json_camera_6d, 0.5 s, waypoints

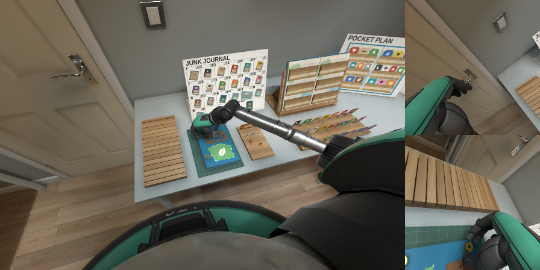R -6 2 673, 1 56 83, -93 -31 22, 21, tips 15 29 124, 23 65 125, 6 65 125, -10 40 64, -21 40 58. L -363 -161 193, -1 56 83, 25 80 -54, 96, tips 15 12 123, 21 -106 124, 4 -106 125, -13 -107 122, -28 -104 102. Base. Head -14 54. Camera 579, 1 -56 -83
{"right": {"position": [-0.006, 0.002, 0.673], "rotation": [-0.374, 0.769, -0.517, -0.927, -0.305, 0.217], "gripper": 0.021, "thumb": [0.015, 0.029, 0.124], "index": [0.023, 0.065, 0.125], "middle": [0.006, 0.065, 0.125], "ring": [-0.010, 0.040, 0.064], "little": [-0.021, 0.040, 0.058]}, "left": {"position": [-0.363, -0.161, 0.193], "rotation": [0.969, -0.199, 0.144, 0.246, 0.803, -0.543], "gripper": 0.096, "thumb": [0.015, 0.012, 0.123], "index": [0.021, -0.106, 0.124], "middle": [0.004, -0.106, 0.125], "ring": [-0.013, -0.107, 0.122], "little": [-0.028, -0.104, 0.102]}, "base": [0.000, 0.000, 0.000], "head": [-0.249, 0.947]}

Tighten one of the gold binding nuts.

{"right": {"position": [-0.007, 0.000, 0.675], "rotation": [0.584, 0.675, -0.451, -0.811, 0.481, -0.332], "gripper": 0.022, "thumb": [0.015, 0.028, 0.124], "index": [0.023, 0.066, 0.125], "middle": [0.006, 0.065, 0.125], "ring": [-0.010, 0.040, 0.066], "little": [-0.021, 0.040, 0.059]}, "left": {"position": [-0.364, -0.161, 0.194], "rotation": [0.969, -0.199, 0.144, 0.246, 0.802, -0.544], "gripper": 0.096, "thumb": [0.015, 0.012, 0.123], "index": [0.021, -0.106, 0.124], "middle": [0.004, -0.106, 0.125], "ring": [-0.013, -0.107, 0.122], "little": [-0.028, -0.104, 0.102]}, "base": [0.000, 0.000, 0.000], "head": [-0.249, 0.947]}
